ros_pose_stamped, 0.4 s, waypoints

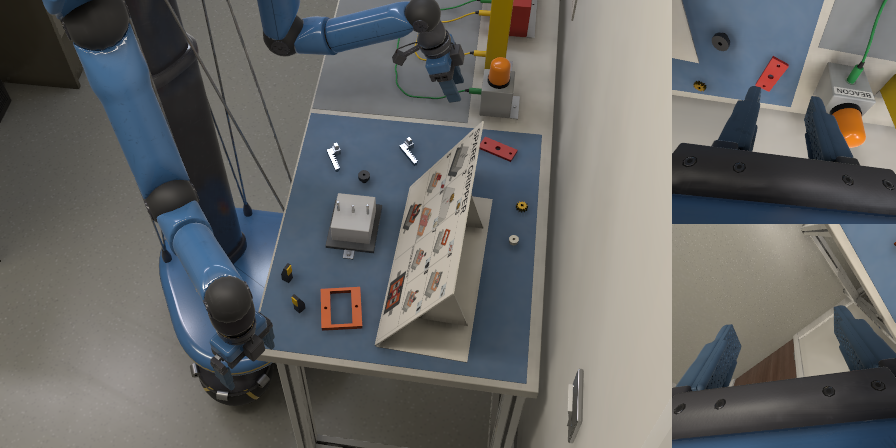R 532 -396 213, 0 0 -100, 0 100 0, 94. L 406 404 178, 30 17 -94, -50 87 0, 46. Base. Camera 1196 -787 1682, -41 40 -82, 75 65 -6
right_pose: {position: {x: 0.5316, y: -0.3965, z: 0.2133}, orientation: {x: 0.000, y: -1.000, z: 0.000, w: 0.000}}
right_gripper: {position: 0.0940}
left_pose: {position: {x: 0.4059, y: 0.4037, z: 0.1777}, orientation: {x: -0.253, y: 0.951, z: 0.046, w: 0.171}}
left_gripper: {position: 0.0458}
base: {forward: 0.0000, left: 0.0000, turn_left: 0.000}

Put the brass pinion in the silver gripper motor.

right_pose: {position: {x: 0.5327, y: -0.3968, z: 0.1573}, orientation: {x: 0.000, y: -1.000, z: 0.000, w: 0.000}}
left_pose: {position: {x: 0.4066, y: 0.4034, z: 0.1211}, orientation: {x: -0.253, y: 0.951, z: 0.046, w: 0.171}}
base: {forward: 0.0002, left: -0.0001, turn_left: -0.001}
